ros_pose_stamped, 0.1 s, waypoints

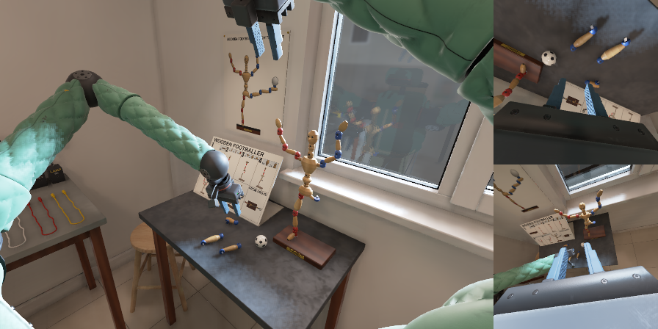R 625 -72 647, 61 19 -77, 12 -98 -15, 32. L 705 119 145, 35 1 -94, -28 95 -10, 37. Camera 216 -413 630, 66 63 -39, 70 -72 2
right_pose: {position: {x: 0.6251, y: -0.0717, z: 0.6469}, orientation: {x: -0.939, y: -0.029, z: -0.329, w: 0.092}}
right_gripper: {position: 0.0320}
left_pose: {position: {x: 0.7050, y: 0.1194, z: 0.1445}, orientation: {x: -0.149, y: 0.972, z: -0.024, w: 0.179}}
left_gripper: {position: 0.0369}

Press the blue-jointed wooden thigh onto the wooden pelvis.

right_pose: {position: {x: 0.6240, y: -0.0723, z: 0.6475}, orientation: {x: -0.938, y: -0.030, z: -0.332, w: 0.089}}
left_pose: {position: {x: 0.6902, y: 0.1414, z: 0.1191}, orientation: {x: -0.043, y: 0.991, z: -0.005, w: 0.125}}
